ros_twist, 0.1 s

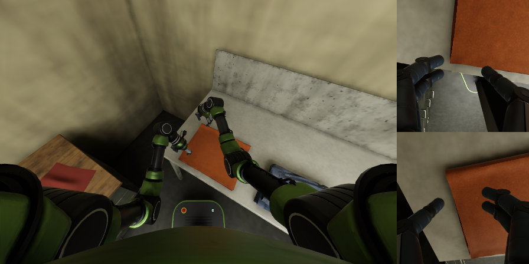R 677 -38 103, 3 -2 -100, -59 -81 0, 55, tips 0 -37 145, 12 36 147, -12 36 146. L 444 97 104, 5 -4 -100, -42 -91 1, 55, tips 0 37 145, 12 -36 146, -12 -36 146. Base. Head 0 57. Camera 104 0 862, 54 0 -84, 0 -100 0

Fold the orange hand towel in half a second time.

right_twist: {linear: {x: -0.003, y: -0.008, z: -0.059}, angular: {x: 0.00, y: 0.05, z: 0.07}}
right_gripper: {position: 0.056}
right_thumb: {thumb_x: 0.000, thumb_y: 0.000, thumb_z: 0.000}
right_index: {index_x: 0.000, index_y: 0.000, index_z: 0.000}
right_middle: {middle_x: 0.000, middle_y: 0.000, middle_z: 0.000}
left_twist: {linear: {x: -0.006, y: -0.009, z: -0.066}, angular: {x: 0.00, y: 0.00, z: 0.00}}
left_gripper: {position: 0.056}
left_thumb: {thumb_x: 0.000, thumb_y: 0.000, thumb_z: 0.000}
left_index: {index_x: 0.000, index_y: 0.000, index_z: 0.000}
left_middle: {middle_x: 0.000, middle_y: 0.000, middle_z: 0.000}
cmd_vel: {linear: {x: 0.000, y: 0.000}, angular: {z: 0.00}}
head: {pan: 0.00, tilt: 0.00}
